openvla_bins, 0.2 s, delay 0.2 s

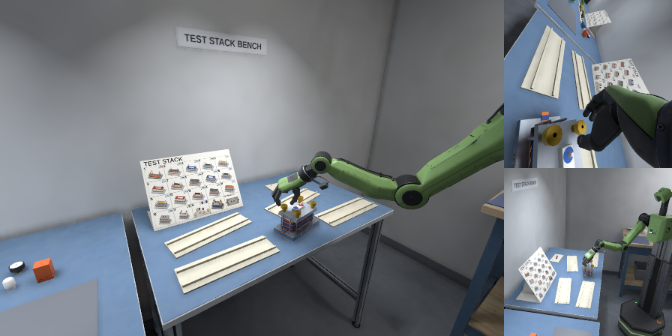R 134 136 921, -3 76 65, -100 -3 -2, 35, tips 15 21 124, 24 72 125, 7 72 126, -10 40 66. Base. Camera 559, 1 -95 -32

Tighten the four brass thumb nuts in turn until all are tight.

128 133 129 129 128 128 94 128 128 128 128 128 128 128 128 128 128 128 128 128 128 128
